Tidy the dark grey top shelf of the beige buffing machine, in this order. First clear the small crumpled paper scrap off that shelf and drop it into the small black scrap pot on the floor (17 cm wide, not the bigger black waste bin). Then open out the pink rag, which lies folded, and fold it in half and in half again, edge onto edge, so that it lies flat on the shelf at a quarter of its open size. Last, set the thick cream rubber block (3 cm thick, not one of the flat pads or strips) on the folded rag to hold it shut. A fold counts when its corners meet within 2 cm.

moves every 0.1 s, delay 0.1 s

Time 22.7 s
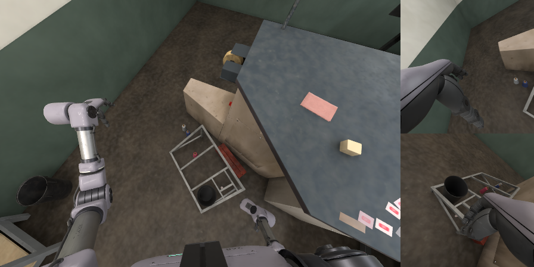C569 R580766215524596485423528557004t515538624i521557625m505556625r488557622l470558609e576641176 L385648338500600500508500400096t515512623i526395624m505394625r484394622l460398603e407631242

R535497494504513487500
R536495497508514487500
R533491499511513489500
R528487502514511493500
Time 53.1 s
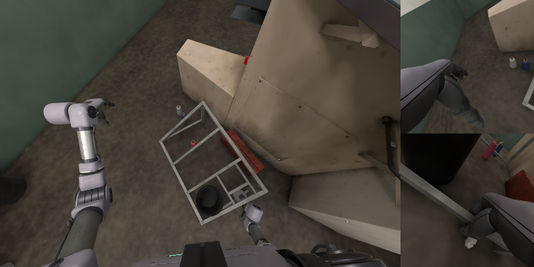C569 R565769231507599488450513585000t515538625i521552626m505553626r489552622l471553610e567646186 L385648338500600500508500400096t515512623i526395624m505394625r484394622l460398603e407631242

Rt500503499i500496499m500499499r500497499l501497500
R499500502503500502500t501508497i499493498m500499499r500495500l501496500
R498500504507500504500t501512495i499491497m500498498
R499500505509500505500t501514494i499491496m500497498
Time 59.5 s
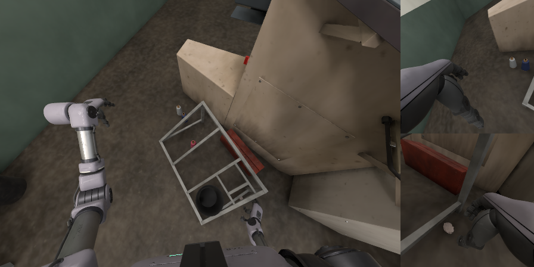C569 R582757223485596524572494569048t515515624i523578625m505578625r486578621l465579609e569636165 L385648338500600500508500400096t515512623i526395624m505394625r484394622l460398603e407631242

R499505504500513502500
R499503502500508501500
hold
hold
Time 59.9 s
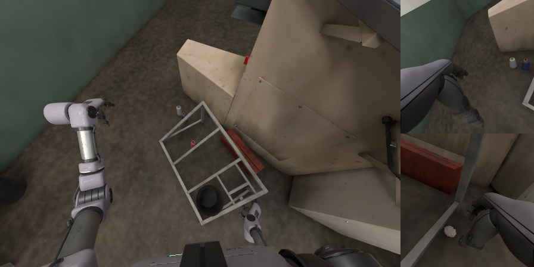C569 R582758224488595527583495556048t515515624i523578625m505578625r486578621l465579609e568638168 L385648338500600500508500400096t515512623i526395624m505394625r484394622l460398603e407631242

hold
R496505502503498499500t500502500i500498500m500498500r500498500l500498500
R491510505507497499500t500504500m500499500l501497500
R486514508507497499500t501509499i500496500m500498500
R487515509505498499500t500501500i500499500m500499500
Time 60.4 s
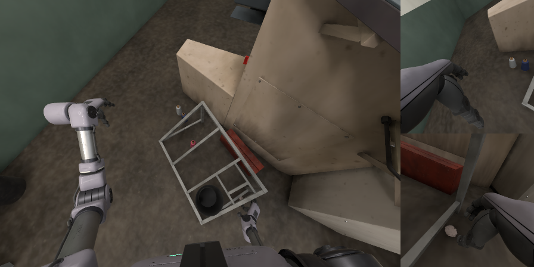C569 R580760225488594531581491558045t515517624i523577625m505577625r487577622l466578609e563640172 L385648337500600500508500400096t515512623i526395624m505394625r484394622l460398603e406631242

R492514509503499500500
R497513507
R500508504
hold
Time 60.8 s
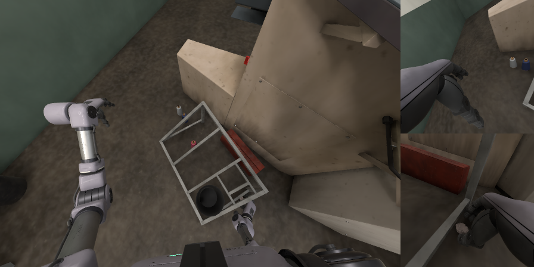C569 R577766229487593536580488559042t515519624i523576625m505576625r487576622l466576609e558646184 L385648338500600500508500400096t515512623i526395624m505394625r484394622l460398603e407631242

hold
hold
hold
hold
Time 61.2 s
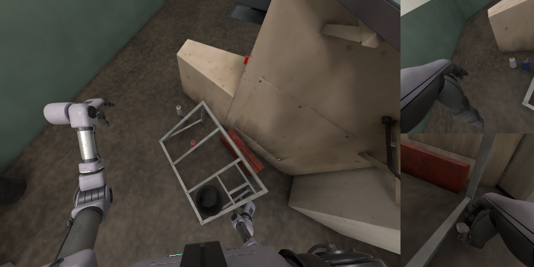C569 R576767229487593535580488559043t515518624i523576625m505576625r487576622l466576609e558647186 L385648337500600500508500400096t515512623i526395624m505394625r484394622l460398603e407631242

R501501501
R500502500
R499503500
hold
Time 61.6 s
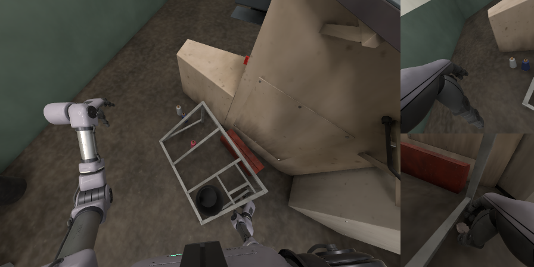C569 R577767229488593536580488559043t515518624i523576625m505576625r487576622l466576609e557647187 L385648338500600500508500400096t515512623i526395624m505394625r484394622l460398603e407631242

R500502501
R500502501
R500502501
R500503500
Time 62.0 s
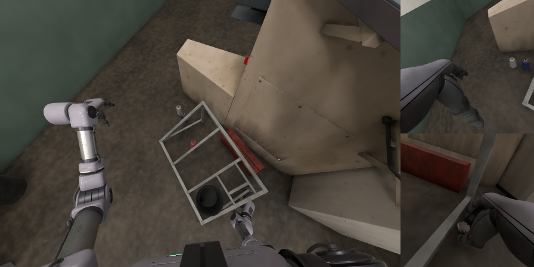C569 R576768230487593536580488559043t515518624i523576625m505576625r487576622l466576609e557648189 L385648338500600500508500400096t515512623i526395624m505394625r484394622l460398603e407631242

R500503500
R500500500
hold
Rt499499500
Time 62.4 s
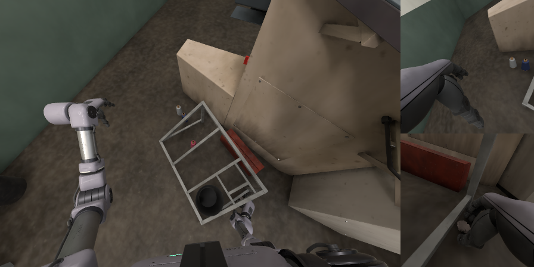C569 R576769229487593535580489559042t515519624i523576625m505576625r487576621l466576609e557648191 L385648338500600500508500400096t515512623i526395624m505394625r484394622l460398603e407631242

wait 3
Ri500499500m500499500r500499500l500499500
Rt500504500i500496500m500496500r500496500l501495500
Ri500495500m500495500r500495500
R500499500i500495500m500495500r500495500l501495500
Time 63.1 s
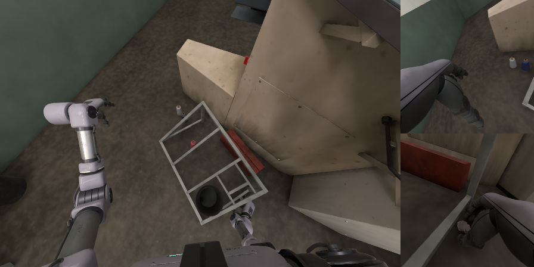C569 R576769229487593535580488559042t515518624i523575625m505575625r487575621l466575609e557648191 L385648338500600500508500400096t515512623i526395624m505394625r484394622l460398603e407631242

R500499501t500504500i500495500m500495500r500495500l501495500
Rt500504500i500495500m500495500r500495500l501495500
Ri500495500m500495500r500495500l501495500
Rt500504500i500495500m500495500r500495500l501495500
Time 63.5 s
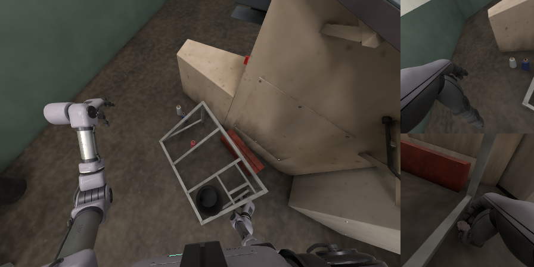C569 R576769229487593535580488559031t515523624i522568625m505568625r487569621l467568609e557648190 L385648338500600500508500400096t515512623i526395624m505394625r484394622l460398603e407631242

Rt500504500i500495500m500495500r500496500l501495500
Rt500504500i500495500m500495500r500495500l501495500
Rt500504500i500495500m500495500r500495500l501495500
Rt500499500i500500499m500495500r500495500l501496500
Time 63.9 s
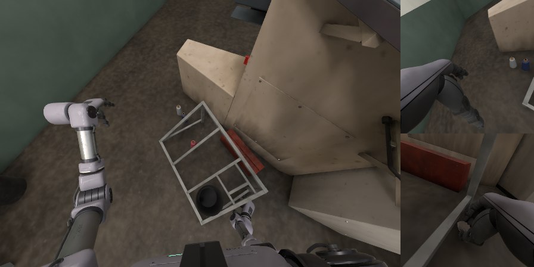C569 R576769229487593535580488559021t515527624i522563626m505562625r488563621l469562609e557648190 L385648338500600500508500400096t515512623i526395624m505394625r484394622l460398603e407631242

Rt500502500i500498500m500499500r500495500l501496500
Rt500507498i500496499m500500499r500496500
Rt500510498i500495499m500500499
Rt501510498i500494499m500498499
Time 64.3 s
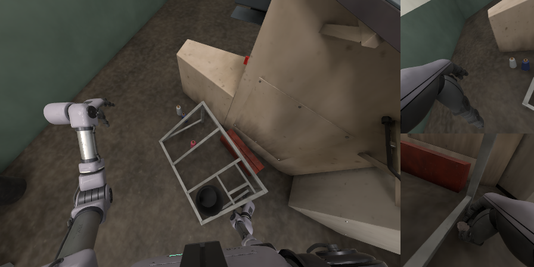C569 R577769230488593536580488559020t515526625i522562626m505560626r488558622l470557609e557648190 L385648338500600500508500400096t515512623i526395624m505394625r484394622l460398603e406631242

Rm500497499r500497500l500499500
Rm500496499
Rt501507499i500494498
hold
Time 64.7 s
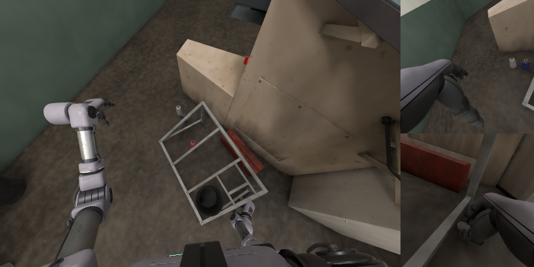C569 R577768230488593536580488559017t515529624i522562626m505561625r488557622l470556609e557648190 L385648338500600500508500400096t515512623i526395624m505394625r484394622l460398603e406631242

hold
hold
hold
hold
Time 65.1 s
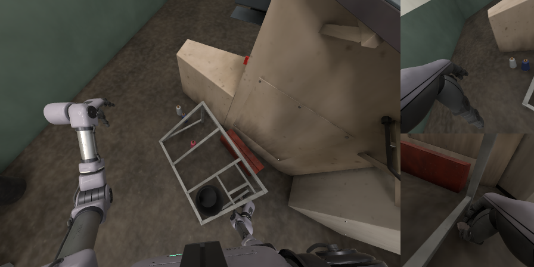C569 R577768230488593536580488559016t515529625i522560626m505559625r488557622l470556609e557648190 L385648338500600500508500400096t515512623i526395624m505394625r484394622l460398603e406631242

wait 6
R502494492
R506487484m500499500
R507483475
R504483470
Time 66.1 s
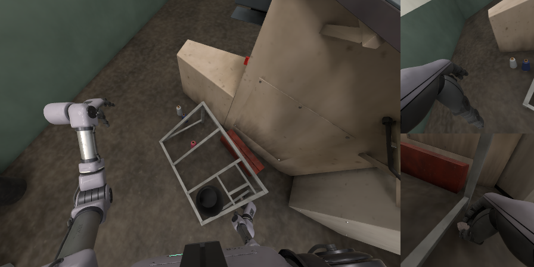C569 R578766227488593535580488559016t515529625i522560625m505560625r489555622l470556609e559646182 L385648338500600500508500400096t515512623i526395624m505394625r484394622l460398603e407631241

R497485469
R489488472
R481492473497499501500
R478494476493498502500
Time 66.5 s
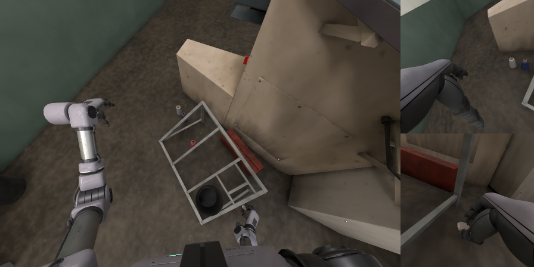C569 R577759214488593535580488559016t515529625i522560626m505560626r489555622l470556609e558639169 L385648337500600500508500400096t515512623i526395624m505394625r484394622l460398603e406631242

R476496477491497503500
R475497479490497503500
R476498482491497503500
R478498486492497503500
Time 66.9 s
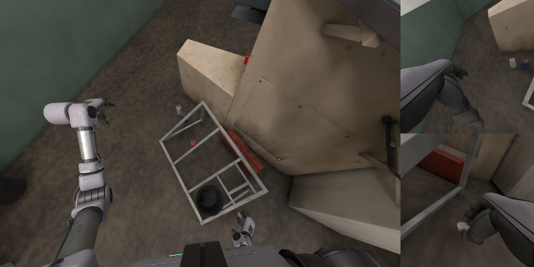C569 R567758203484596523578498563016t515529625i522560626m505560626r489555622l470556609e555633161 L385648337500600500508500400096t515512623i526395624m505394625r484394622l460398603e407631242

R487499492
R496500497
hold
R501500500500500501500
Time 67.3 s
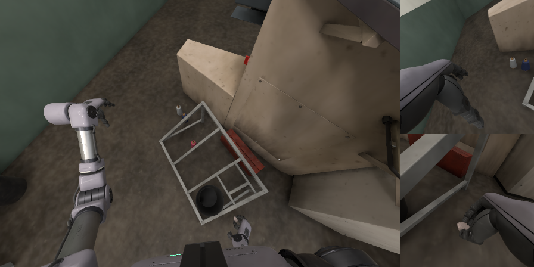C569 R560757199481597516576505564016t515529625i522560626m505560626r489555622l470556609e554631158 L385648338500600500508500400096t515512623i526395624m505394625r484394622l460398603e407631242

hold
hold
hold
R500498501 L500498500
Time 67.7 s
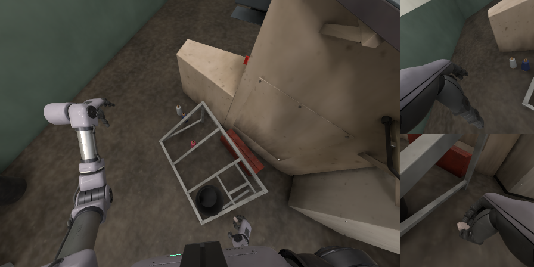C569 R560757199480597516576505564016t515529625i522560626m505560626r489555622l470556609e554631157 L385648338500600500508500400096t515512623i526395624m505394625r484394622l460398603e407631242

R500495501e501495500 L500495500e500495500
R500491500e500491501 L500490500e500490500
R500487500e500487502 L500487500e500486500
R500484501e500484501 L500484500e500483500
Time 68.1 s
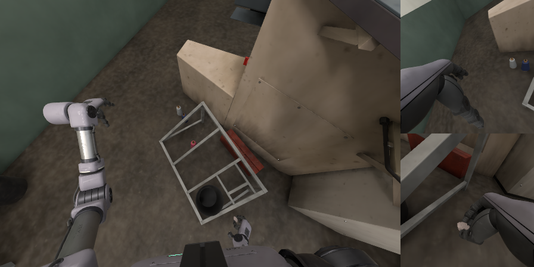C569 R560757199480597516576506564016t515529625i522560626m505560626r489555622l470556609e554630157 L385647337500600500508500400096t515512623i526395624m505394625r484394622l460398603e406631242

R500480500e501480500 L500480500e500480500
R500477500e501477498 L500477500e500478501
R500474500e502475495 L500475500e499478501
R500474500e502475496 L500474500e499478501
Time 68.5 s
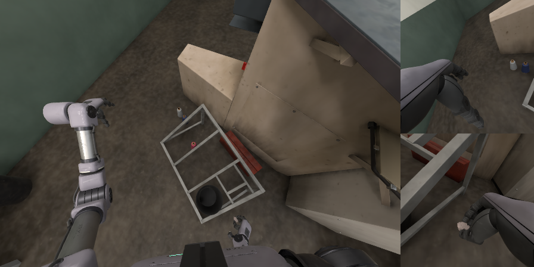C569 R560757199480597516576506564016t515529625i522560626m505560626r489555622l470556609e554630157 L385647337500600500508500400096t515512623i526395624m505394625r484394622l460398603e406631242

R500478500e501478499 L500478500e500479500
R500481500e500481501 L500481500e500480500
R500480500e500480501 L500480500e500479500
R500479500e500479500 L500479500e500478500
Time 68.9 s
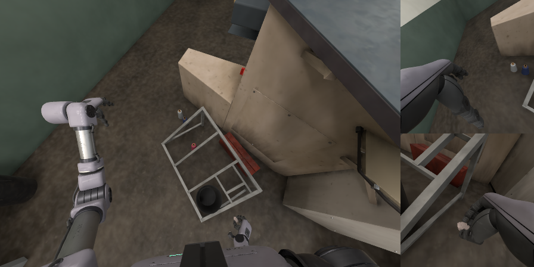C569 R560756199480597516576506564016t515529625i522560626m505560626r489555622l470556609e555629156 L385646337500600500508500400096t515512623i526395624m505394625r484394622l460398603e406631242

R500479500e500479500 L500479500e500479500
R500480500e500480500 L500480500e500479500
R500479500e501479499 L500479500e500479501
R500479500e500479500 L500479500e500479500
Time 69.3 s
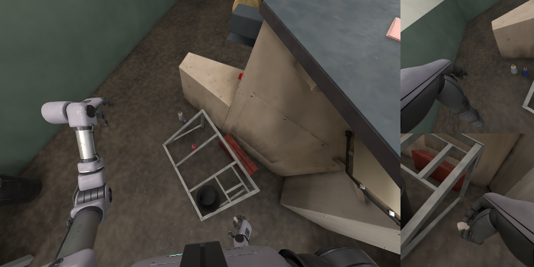C569 R560756199480597516576506564016t515529625i522560626m505560626r489555622l470556609e555629156 L385646337500600500508500400096t515512623i526395624m505394625r484394622l460398603e406631242

R500480500e500480501 L500480500e500479500
R500479500e500479500 L500479500e500479500
R500479500e500479500 L500479500e500479500
R500480500e500480501 L500479500e500479500
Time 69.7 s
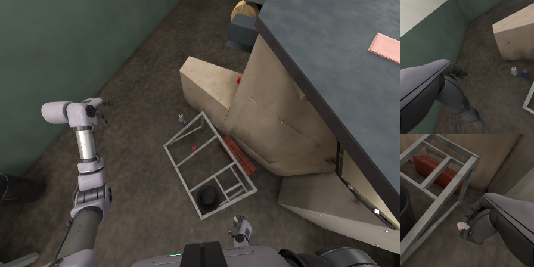C569 R560756199480597516576505564016t515529625i522560626m505560626r489555622l470556609e555628156 L385646337500600500508500400096t515512623i526395624m505394625r484394622l460398603e406630242

R500479500e500479500 L500479500e500479500
R500478500e500478500 L500479500e500478500
R500478500e500478500 L500479500e500478500
R500478500e501478499 L500478500e500478500
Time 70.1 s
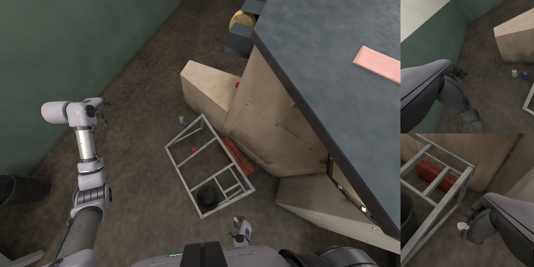C569 R560756199480597516576506564016t515529625i522560626m505560626r489555622l470556609e555629156 L385646337500600500508500400096t515512623i526395624m505394625r484394622l460398603e406631242

R500479500e500479500 L500478501e500479501
R500481500e500481501 L500481500e500480500
R500480500e500480501 L500480500e500479500
R500479500e500479500 L500479500e500479500
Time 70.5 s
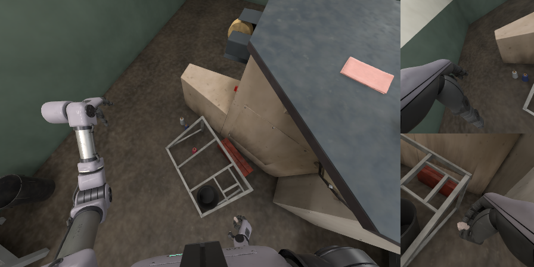C569 R560756199480597516576506564016t515529625i522560626m505560626r489555622l470556609e555629156 L385646338500600500508500400096t515512623i526395624m505394625r484394622l460398603e406631242

R500479500e500479500 L500479500e500479500
R500479500e501479499 L500479500e500480500
R500480500e500480500 L500480500e500480500
R500480500e500480501 L500480500e500480500
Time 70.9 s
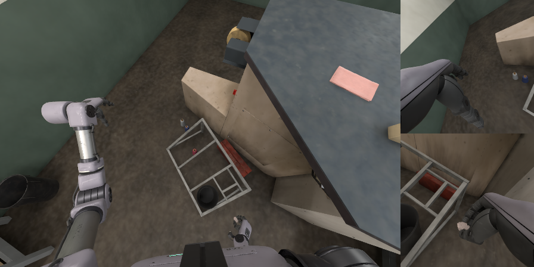C569 R560756199480597516576506564016t515529625i522560626m505560626r489555622l470556609e555628156 L385646338500600500508500400096t515512623i526395624m505394625r484394622l460398603e406630242

R500479500e500479500 L500479500e500479500
R500480500e500480500 L500480500e500480500
R500481500e500481501 L500481500e500480500
R500481500e500481502 L500481500e500480499
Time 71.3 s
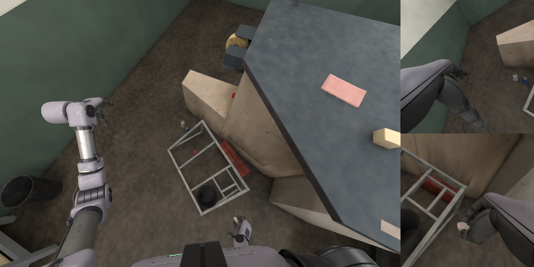C569 R560756199480597516576506564016t515529625i522560626m505560626r489555622l470556609e555629156 L385646338500600500508500400096t515512623i526395624m505394625r484394622l460398603e406631242

R500483500e499482503 L500483500e501480499
R500486500e499484505 L500485500e501481498
R500490501e499489504 L500490500e501487499
R500493501e500493501 L500494500e500493500
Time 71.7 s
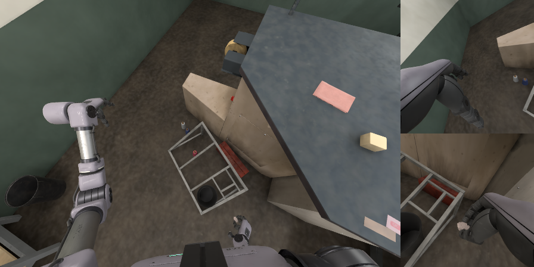C569 R561757199480597516576506564016t515529625i522560626m505560626r489555622l470556609e554630157 L385647338500600500508500400096t515512623i526395624m505394625r484394622l460398603e407631242

hold
hold
hold
hold
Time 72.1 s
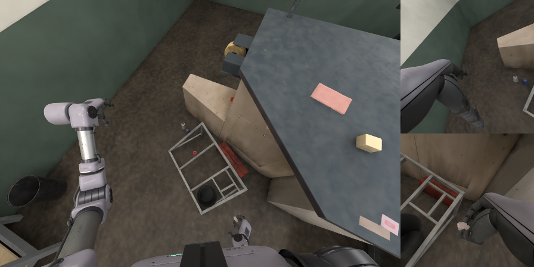C569 R561757199480597516576505564016t515529625i522560626m505560626r489555622l470556609e554631158 L385648338500600500508500400096t515512623i526395624m505394625r484394622l460398603e407631242

hold
B502502498
B508508492
B518517484
R496500503500500500500t502507498i500496499m500498499 B527526477
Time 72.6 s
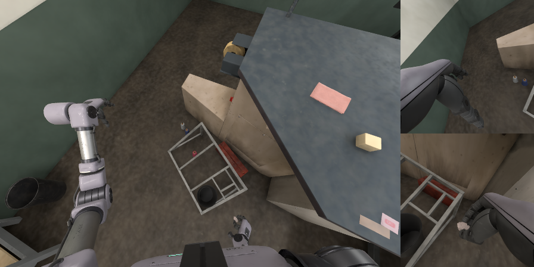C569 R561757198480597515576506564016t515529625i522560626m505560626r489555622l470556609e555630157 L386648337500600500508500400096t515512623i526395624m505394625r484394622l460398603e407631241

B535534470
B541539464
B544541461
R501500501 B547543459
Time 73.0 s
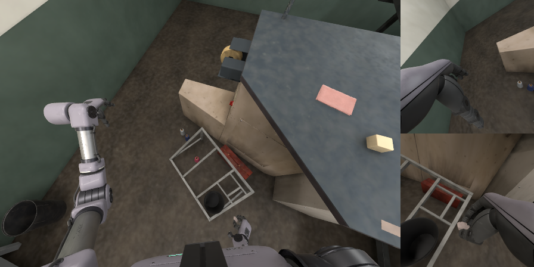C569 R560757199480597515576506564016t516529624i522561626m505560625r489555622l470556609e558630156 L385648337500600500508500400096t515512623i526395624m505394625r484394622l460398603e409631238

B546543460
B543540462
B539536466
B532530471
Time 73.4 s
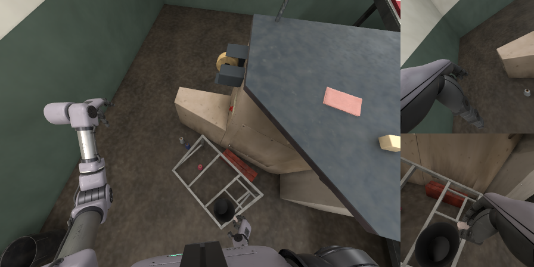C569 R560758199480597516576506564016t516529624i522561626m505560625r489555622l470556609e557631156 L385648338500600500508500400096t515512623i526395624m505394625r484394622l460398603e409631238

Rt500506499 B525524477
B516515485
B507507494
hold
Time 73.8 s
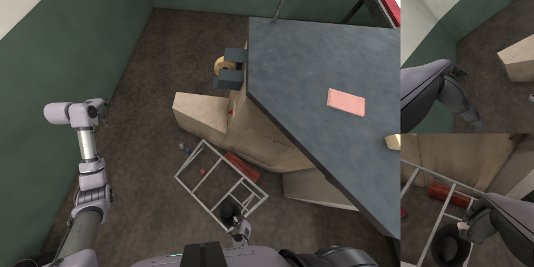C569 R560758199480597516576505564016t516529625i522561626m505560625r489555622l470556609e555631157 L385648338500600500508500400096t515512623i526395624m505394625r484394622l460398603e407631241

hold
hold
hold
hold
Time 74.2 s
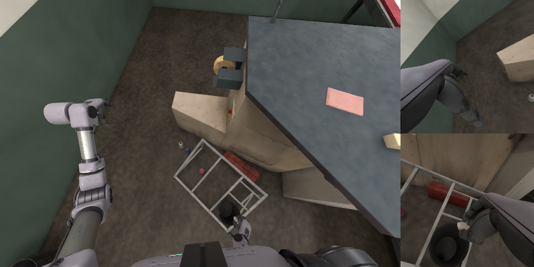C569 R561757199480597515576505564016t516529625i522561626m505560625r489555622l470556609e554631157 L385648337500600500508500400096t515512623i526395624m505394625r484394622l460398603e407631242

hold
hold
hold
hold
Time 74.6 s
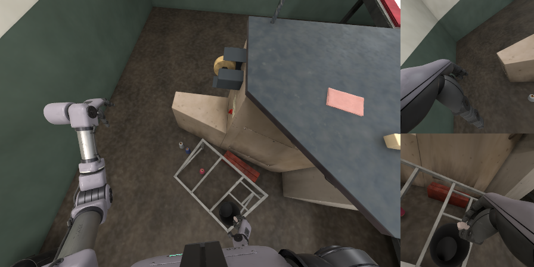C569 R561757199480597515576505564016t516529625i522561626m505560625r489555622l470556609e554631157 L385648337500600500508500400096t515512623i526395624m505394625r484394622l460398603e407631242

Rt499506498i500497499
Rt499497501i501508502m500505501r500502501
Rt499483502i502520503m500518503r499515503l499507501
Rt499467500i504537500m500532502r497531504l497516502
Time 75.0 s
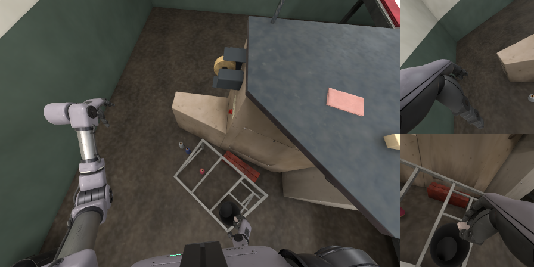C569 R560757199480597515576505564027t515525625i522569628m505565627r488558623l470557610e554631157 L385648338500600500508500400096t515512623i526395624m505394625r484394622l460398603e407631242

Rt501463498i503535497m500535500r496542500l493533499
Rt501474497i502524496r497533498l492537494
Rt501487497m500514498r498519497
Rt500496499i500504499m500509498r499511497l498511496
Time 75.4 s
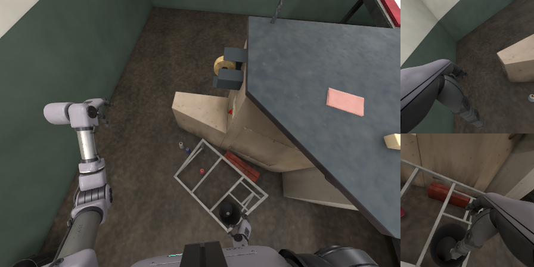C569 R560757199480597515576505564096t515490624i526603625m505599627r485599624l462593608e554631157 L385648338500600500508500400096t515512623i526395624m505394625r484394622l460398603e407631242

Rl499506497
Rm500504499
hold
R500499500 L500499500
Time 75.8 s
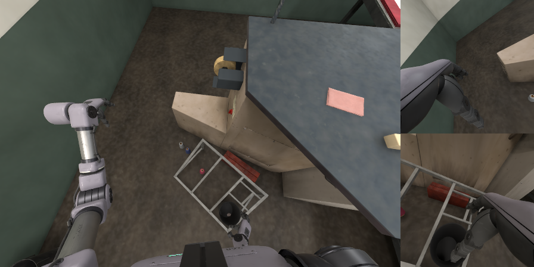C569 R560757199480597515576505564096t515488623i526606624m505606625r484606622l460601604e554631157 L385648338500600500508500400096t515512623i526395624m505394625r484394622l460398603e407631242

R500497500 L500497500
R500494500e500494501 L500494500e500493500
R500490500e499490502 L500490500e500489499
R500487500e499487502 L500487500e500486499
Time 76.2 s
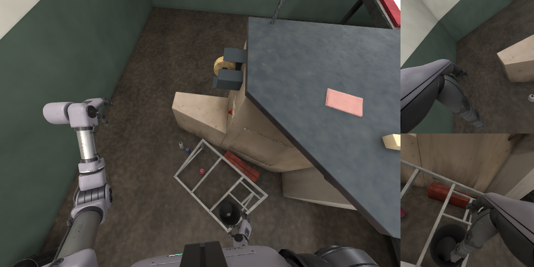C569 R560757199480597515576506564096t515488623i526605624m505606625r484606621l460602603e554631157 L385648338500600500508500400096t515512623i526395624m505394625r484394622l460398603e406632242

R500485501e500485501 L500485500e500484500
R500481500e500481500 L500481500e500481500
R500478500e500479499 L500479500e500479500
R500476500e501476497 L500476500e499478501
